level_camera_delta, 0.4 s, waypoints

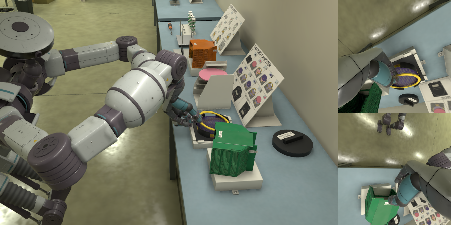R 77 675 962, 68 73 -6, -60 60 53, 34, tips 21 21 154, 21 96 155, 9 55 93. L 130 840 1214, 96 28 7, 26 -94 22, 0, tips 21 -48 153, 25 -67 155, 9 -56 78. Base. Camera 933, 0 55 83, 100 0 0

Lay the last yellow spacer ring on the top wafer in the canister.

R554468497518530508525t500482500i500518500m500500500 L501504500499501510500t500503500i499497500m500500500 B500500500
